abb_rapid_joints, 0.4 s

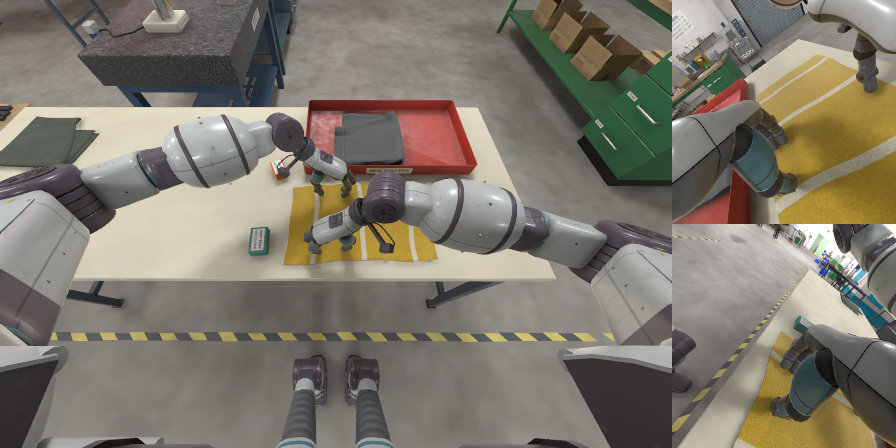R joints 66 45 -75 128 63 -58 -16, 420 14 25, 0 0 -100, -1 100 0, 55, tips 21 20 153, 30 96 154, 6 96 154. L joints 81 40 -79 101 88 -53 -38, 621 12 24, 0 -1 -100, -1 100 -1, 55, tips 21 -20 153, 30 -96 155, 6 -96 155. Torso joints 487. Base. Head 0 62. Camera 176 0 632, 47 0 -88, 0 -100 0
T_ROB_R: MoveAbsJ [65.8,45.2,-74.6,127.9,63.1,-57.9,-16.3], vmax, fine, tool0;
T_ROB_R: g_MoveTo 55.0;
T_ROB_R: Set_thumb [21.2,20.3,153.1];
T_ROB_R: Set_index [29.8,95.6,154.3];
T_ROB_R: Set_middle [5.9,95.8,154.4];
T_ROB_L: MoveAbsJ [80.8,40.2,-79.0,101.1,87.6,-53.4,-38.3], vmax, fine, tool0;
T_ROB_L: g_MoveTo 54.8;
T_ROB_L: Set_thumb [21.2,-20.5,153.0];
T_ROB_L: Set_index [29.8,-95.8,154.7];
T_ROB_L: Set_middle [5.6,-95.6,154.7];
Set_torso [487.0];
Set_base [0.0,0.0,0.0];
Set_head [0.0,62.1];

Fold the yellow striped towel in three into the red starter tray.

T_ROB_R: MoveAbsJ [65.4,45.1,-74.8,127.4,62.9,-57.4,-16.8], vmax, fine, tool0;
T_ROB_R: g_MoveTo 55.2;
T_ROB_R: Set_thumb [21.3,20.3,153.1];
T_ROB_R: Set_middle [6.0,96.1,154.4];
T_ROB_L: MoveAbsJ [80.5,40.0,-79.1,100.7,87.5,-53.3,-38.6], vmax, fine, tool0;
T_ROB_L: g_MoveTo 55.1;
T_ROB_L: Set_thumb [21.3,-20.2,153.0];
T_ROB_L: Set_index [29.8,-95.5,154.7];
T_ROB_L: Set_middle [5.6,-95.7,154.7];
Set_base [-0.1,0.0,0.0];
Set_head [-0.1,62.0];
